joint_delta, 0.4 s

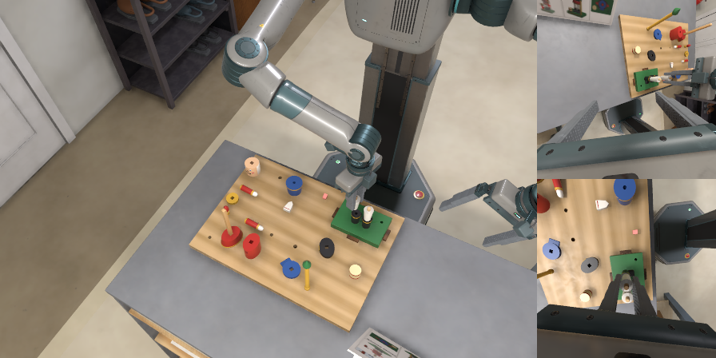R joints 87 1 -109 93 -93 71 18, 514 106 977, -2 0 -100, -97 26 2, 25. L joints 79 76 -87 105 112 -70 23, 517 386 1092, 1 -50 -87, 0 -87 50, 128. Torso joints 867. Base. Camera 1194 330 2101, -46 -34 -82, -51 86 -7

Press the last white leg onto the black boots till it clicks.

R498498501495500498498490 L500500500499501500499500 B500500500
